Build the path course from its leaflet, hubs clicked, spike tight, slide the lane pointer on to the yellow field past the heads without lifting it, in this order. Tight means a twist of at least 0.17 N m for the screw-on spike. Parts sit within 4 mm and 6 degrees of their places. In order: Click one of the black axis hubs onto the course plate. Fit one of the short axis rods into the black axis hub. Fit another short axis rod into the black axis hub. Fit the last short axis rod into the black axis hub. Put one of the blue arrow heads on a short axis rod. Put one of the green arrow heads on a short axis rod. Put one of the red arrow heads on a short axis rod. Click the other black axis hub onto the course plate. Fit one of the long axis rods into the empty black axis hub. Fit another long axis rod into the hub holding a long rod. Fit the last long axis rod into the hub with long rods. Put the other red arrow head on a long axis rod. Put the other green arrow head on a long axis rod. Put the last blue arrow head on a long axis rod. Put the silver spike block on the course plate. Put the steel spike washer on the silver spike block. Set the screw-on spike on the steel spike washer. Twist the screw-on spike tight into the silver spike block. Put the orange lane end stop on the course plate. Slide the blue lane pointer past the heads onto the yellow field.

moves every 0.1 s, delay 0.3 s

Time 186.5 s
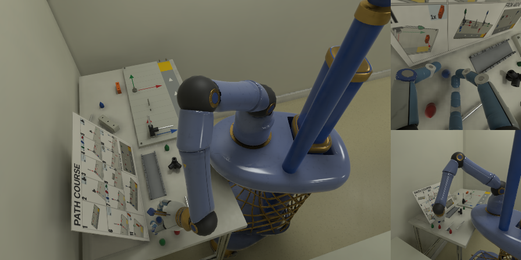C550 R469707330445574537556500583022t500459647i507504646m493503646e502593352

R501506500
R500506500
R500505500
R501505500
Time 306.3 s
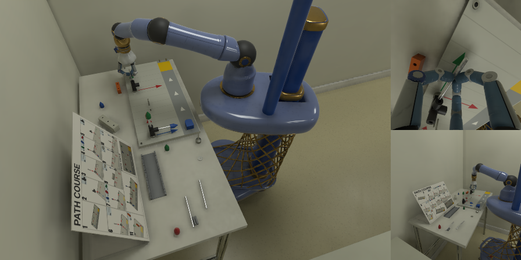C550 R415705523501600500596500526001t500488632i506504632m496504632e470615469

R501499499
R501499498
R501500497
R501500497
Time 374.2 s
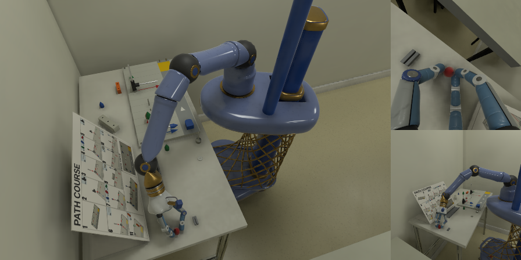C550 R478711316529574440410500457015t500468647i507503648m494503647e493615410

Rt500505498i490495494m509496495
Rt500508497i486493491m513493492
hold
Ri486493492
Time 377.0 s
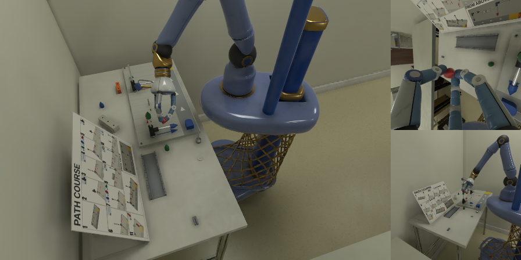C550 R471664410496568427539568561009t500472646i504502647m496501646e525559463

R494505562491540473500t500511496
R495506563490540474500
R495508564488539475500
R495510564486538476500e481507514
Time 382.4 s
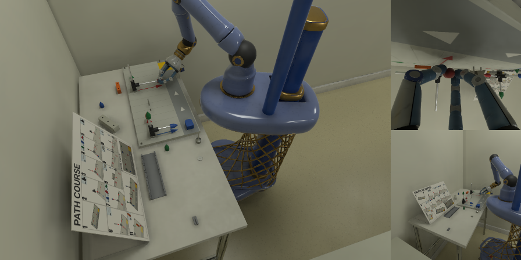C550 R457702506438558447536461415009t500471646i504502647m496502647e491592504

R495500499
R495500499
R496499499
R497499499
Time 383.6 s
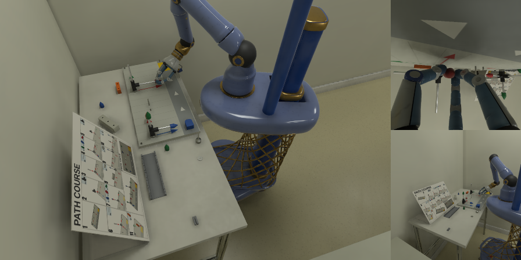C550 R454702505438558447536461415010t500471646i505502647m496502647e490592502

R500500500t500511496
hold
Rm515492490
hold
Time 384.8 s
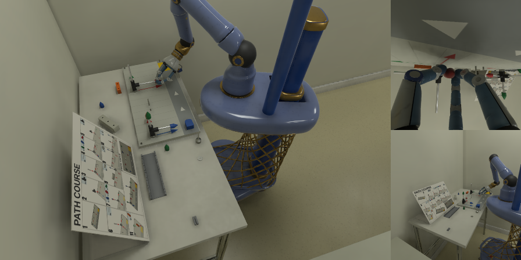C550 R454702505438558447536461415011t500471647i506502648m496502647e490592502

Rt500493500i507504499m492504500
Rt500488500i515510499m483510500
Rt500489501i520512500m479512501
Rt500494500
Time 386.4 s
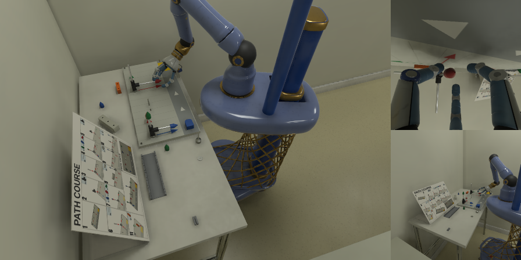C550 R454702505438558447536461415050t500467647i529517647m471517647e490592502

R501493504501498500500
R504488505502494502500
R508484504504489504500
R513482500505484507500
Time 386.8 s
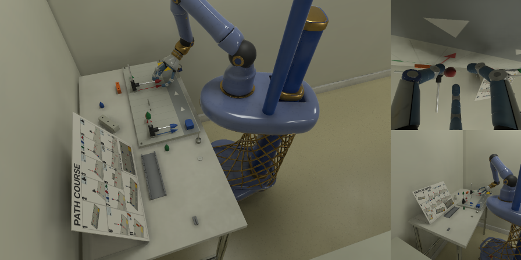C550 R454700506439558447537461415050t500467647i529517647m471517647e491591502

R517482495507478510500
R521484489509472513500
R524486484509467515500
R525487482509465516500
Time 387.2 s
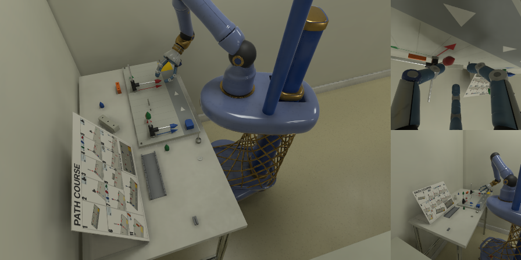C550 R459693505446558439558472423050t500467647i529517647m471517647e494587502

R524489481508463518500
R522490480507461520500
R520490479505460521500
R519491477504458523500
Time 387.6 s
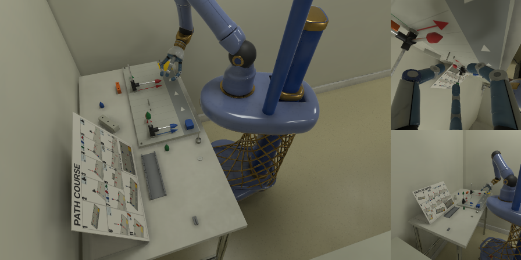C550 R470688498466557425591499458050t500467647i529517647m471517647e497584501

R518492475502457524500
R516494473500455525500
R514495471498454526500
R512495470495453526500
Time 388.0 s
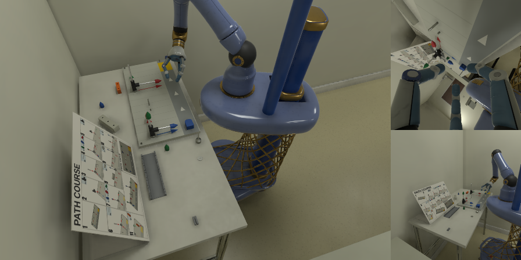C550 R479684488495557418594532516050t500467647i529517647m471517647e498581498

R511496469493452526500
R509497468490451526500
R508497467488450525500
R507498467485450524500
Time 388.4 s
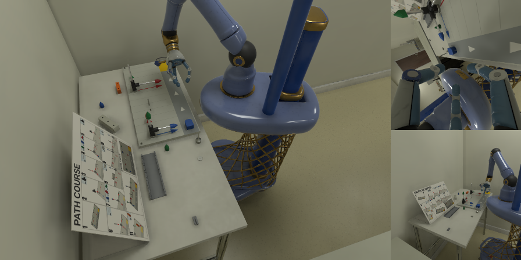C550 R485682476528557423546562563050t500467647i529517647m471517647e498578491

R507499466483449522500
R506499466481449520500
R505500465479449518500
R504501465477450516500
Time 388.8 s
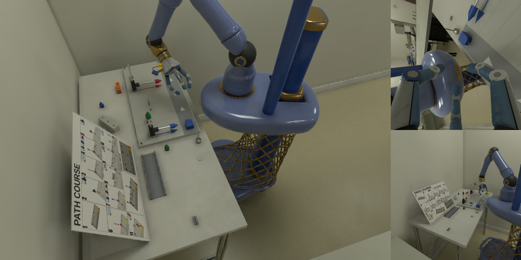C550 R489682463558560444473579556050t500467647i529517647m471517647e496577483

R503501465477450513500
R501501465477450510500
R500503465477451507500
R499504465477452505500
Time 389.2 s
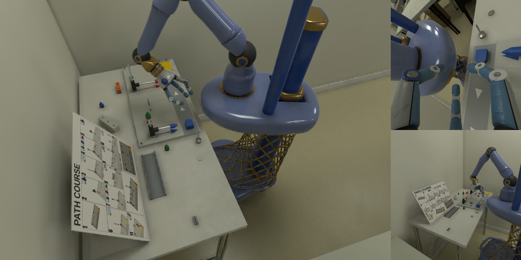C550 R491682449573563475434574493050t500467647i529517647m471517647e493578473

R498505465478453503500
R496505466479454501500
R494506467480455499500
R492508469482457497500
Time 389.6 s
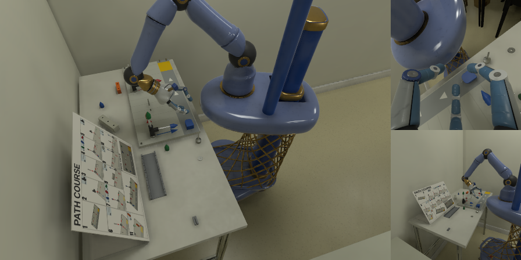C550 R490684435574567508457556429050t500467647i529517647m471517647e489582463

R491509469484458496500
R489510470485459495500
R487510471487461494500
R485512472489463493500
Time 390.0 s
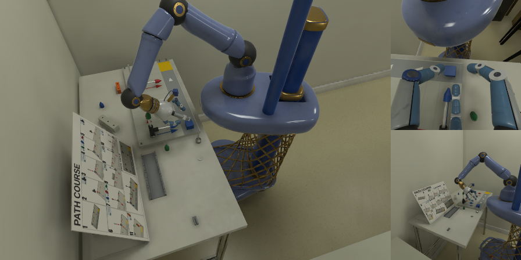C550 R486687422563570534514533407050t500467647i529517647m471517647e484591451

R485513472490464493500
R485515473491466493500
R486517476492469493500
R488518480494474494500
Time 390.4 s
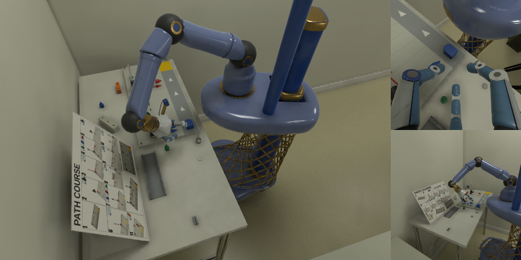C550 R479692410546572552565514425050t500467647i529517647m471517647e481601439

R492517485496480496500
R496514493498488498500
R498511499499495500500
hold
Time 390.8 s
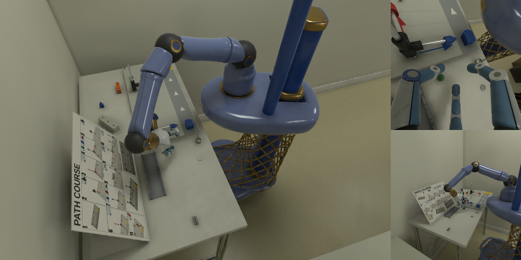C550 R474699402531574560589501454050t500467647i529517647m471517647e481611429

R500502501
R500500500500500500500
hold
hold
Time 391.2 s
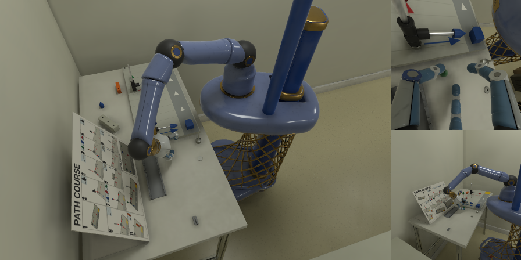C550 R473702401528574561591500458050t500467647i529517647m471517647e480613428

Rt500492500i497498501m503498501
hold
Rt500493500i497498501m503498501
Ri497498501m503498501
Ri497498501m503498501
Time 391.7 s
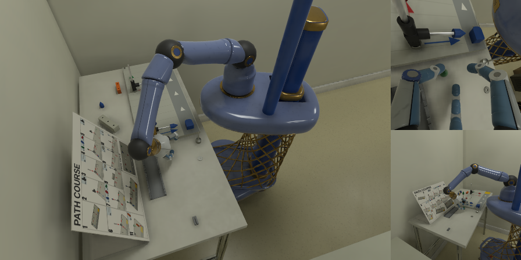C550 R473702401528574561591500459051t500463647i528516647m473516647e480613428

Ri497498501m503498501
Ri497498501m503498501
Ri497498501m503498501
Ri496498501m504498500
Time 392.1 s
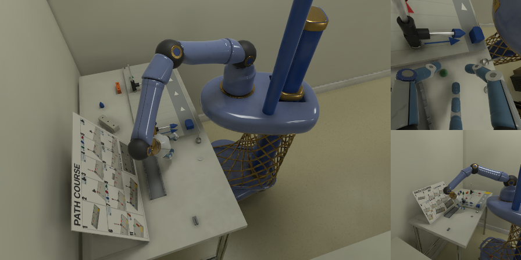C550 R473702401528574561591500459049t500459647i524514648m476514649e480613428

Ri496498500m505497499
Ri495497499m506497499
Ri494497499m505497499
Ri494497499m505497499
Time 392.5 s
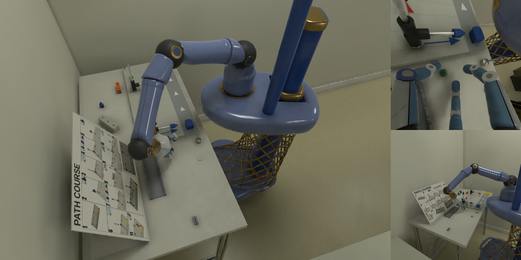C550 R473702401528574561591500459043t500459647i521512650m480512650e480613428

R500502501i494497498m506497498
R500504501i494496498m506497498
R499505501i494496498m505497498
R499505500i495497498m505497498
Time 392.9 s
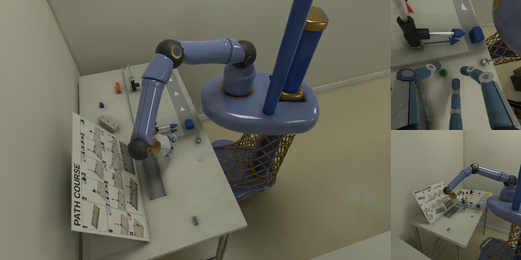C550 R473702401528574561591500459033t500459647i514508649m486508648e480613428

R500505500499500500500i495497498m505497498
R500505500m503498499
R499505501
R499505500500500501500
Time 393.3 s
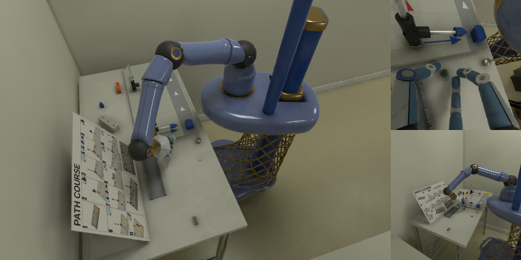C550 R473704402528574561591500459024t500459647i508504646m492505646e480614428

R500505500
R500505500
R500505501
R499505500
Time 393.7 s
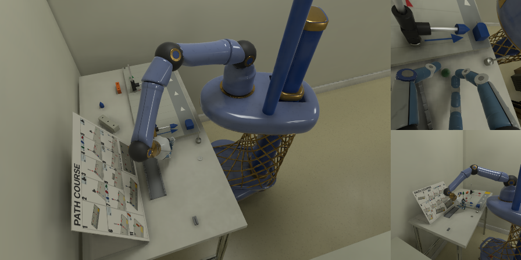C550 R473706402528574561591500459022t500459647i507503646m493504646e480616427

R499505500
R500505500
R500505501
R500505501
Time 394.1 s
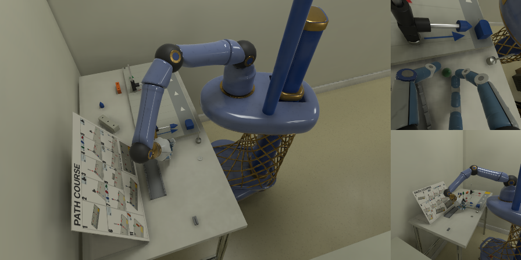C550 R473709402527575561591500459022t500459647i507503646m493504646e480617427

R500505500
R500505500
hold
Rm502500500
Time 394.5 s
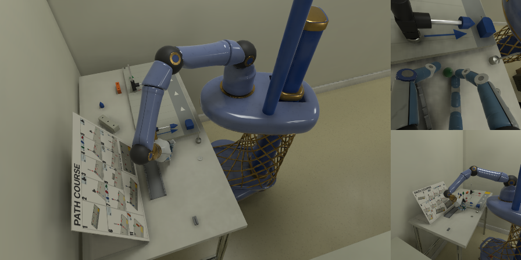C550 R472711402527574561591500459022t500459647i507503646m493504646e479619426

R500500500m502499500
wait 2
Rm501500500
Ri498500499m500500499
hold
R501499500t500505500i496499501m502499501
hold
R500498500t500505500i496499500
Rt500505500
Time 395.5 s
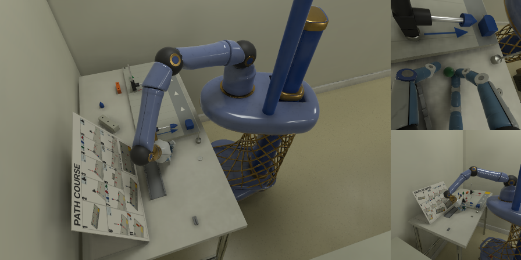C550 R472712402527575561591500459021t500459647i508503646m494503645e479619426

Rt500505500
Rt500505500
Rt500505500
Rt500505500
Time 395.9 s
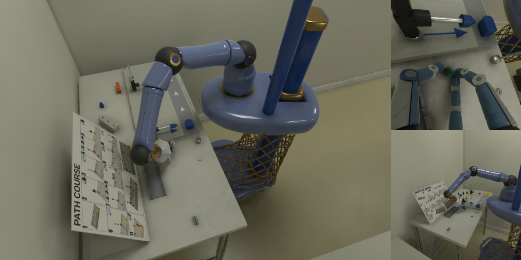C550 R472711402527575561591500459016t500466647i507502648m494503648e479619426

Rt500502499i493498497m506497497
Rt500506498i488494493m512494493
Rt500511496i482491489m517491489
Rt500512496i482491488m518491488
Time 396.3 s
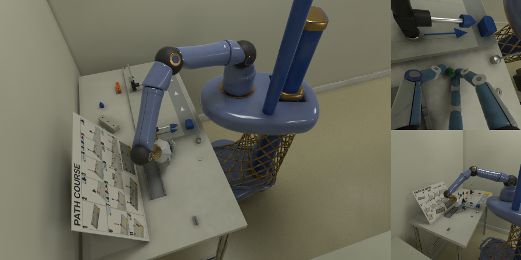C550 R472711402527575561591500459013t500470647i507503648m494503648e479619426

Rt500512496i481491488m518491488
hold
hold
R500496500
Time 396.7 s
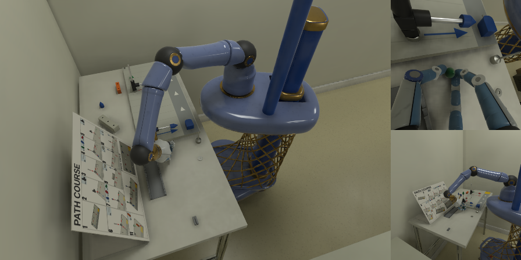C550 R473711402527575561591500459009t500471646i504501647m496502647e479619426

R501489500
R504474500
R507459500500499499500
R513448500
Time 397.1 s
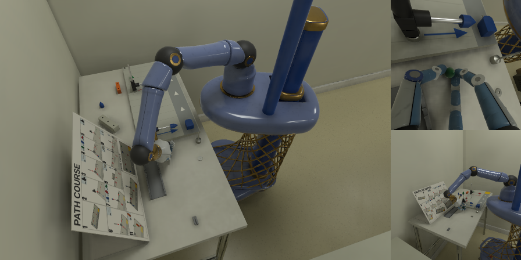C550 R473710402527575561591500459011t500471646i506501647m495501647e480617427

R519444499
R521444499
R520447499501501500500
R516459499
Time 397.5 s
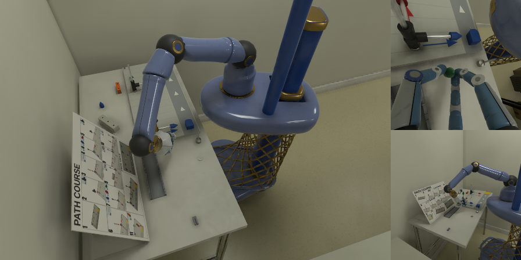C550 R477693401527575561591500460011t500471646i506501647m495501647e484603431

R511471499
R505485499
hold
hold
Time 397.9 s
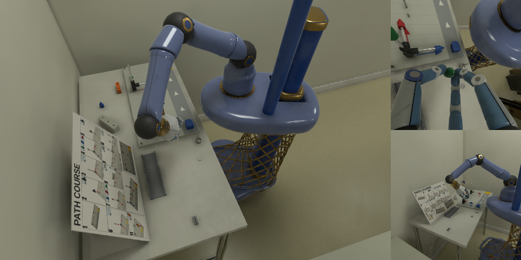C550 R484673401526575560591501459011t500471646i506501647m495501647e490591433

hold
hold
B503495500
B507485500
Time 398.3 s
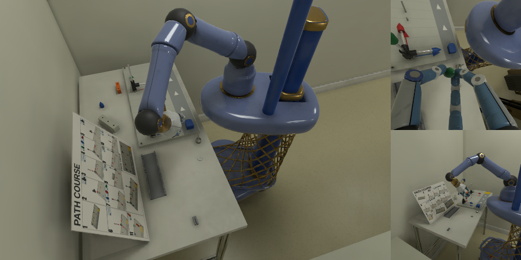C550 R485671401527575561591500459011t500471646i506501647m495501647e490591433

B512474501
R500499503 B517465501
B522457501
B526450501
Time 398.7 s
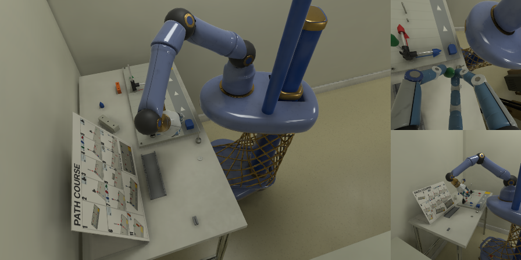C550 R483671404527574561591500459011t500471646i506501647m495501647e488591439

B528444501
B529440501
B530438501
B530439501
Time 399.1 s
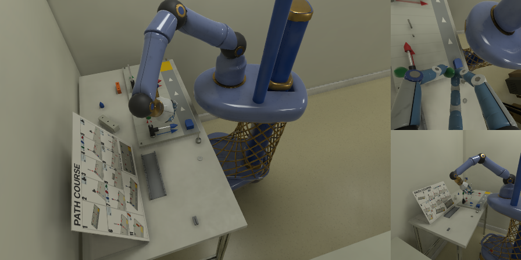C550 R475671424527574561591500459011t500471646i506501647m495501647e479591460

B529442501
B527447501
B523453501
B519461501
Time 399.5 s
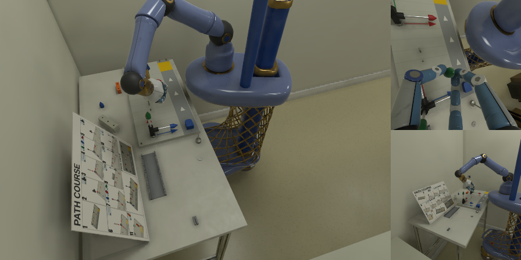C550 R465671450527574561591500459011t500471646i506501647m495501647e469591486

B515471501
B510481500
hold
hold
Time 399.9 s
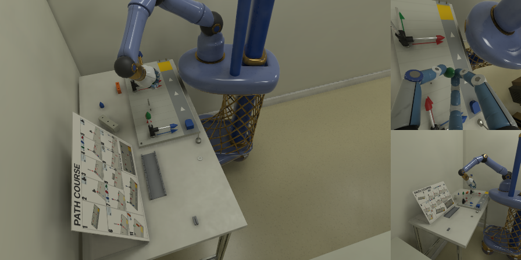C550 R457671469527575561591500460011t500471646i506501647m495501647e461591503

hold
hold
hold
hold
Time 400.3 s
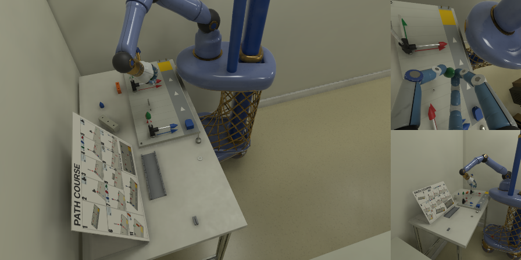C550 R456671472527574561591500460011t500471646i506501647m495501647e460591505

hold
hold
R500498509502507503500
R499495518504515506500
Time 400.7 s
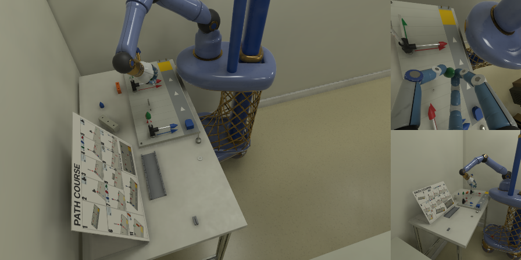C550 R455671472527574561591500460011t500471646i506501647m495501647e460591505

R496493527506525510500
R495492532509533512500
R494492534512539514500
R493493533514541514500
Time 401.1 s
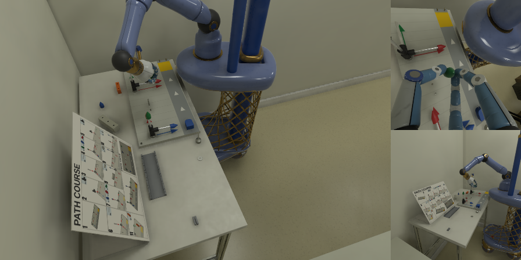C550 R455670477531574560585507447011t500471646i506501647m495501647e461587510

R491494531516542514500
R490495529518541513500
R490496527519541512500
R490496526519541511500
